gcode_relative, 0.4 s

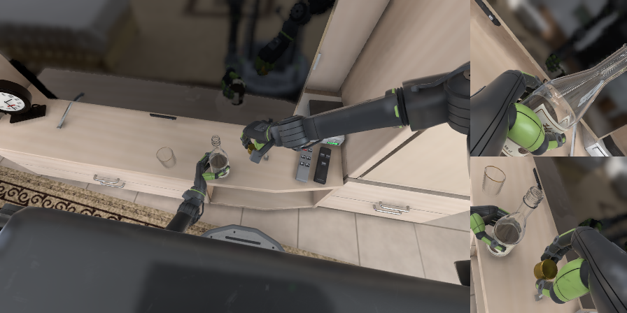R 442 16 209, 0 0 -100, 64 77 0, 25, tips 15 27 124, 23 67 125, 7 66 125, -10 43 56, -22 42 51. L 443 125 87, 67 -74 -1, -74 -67 -2, 56, tips 15 -12 124, 21 -83 125, 4 -83 125, -13 -84 121, -28 -90 109. Camera 85 11 809, 47 8 -88, 17 -98 0

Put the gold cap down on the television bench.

T1 G91 G1 X0.5 Y-9.1 Z-62.1 A-0.1 B0.3 C-0.2 S9.9
T1 M100 (thumb) -0.4 1.0 0.2
T1 M100 (middle) 0.1 -1.0 -0.6
T2 G91 G1 X0.0 Y-0.3 Z0.1 A0.0 B0.0 C0.0 S41.6
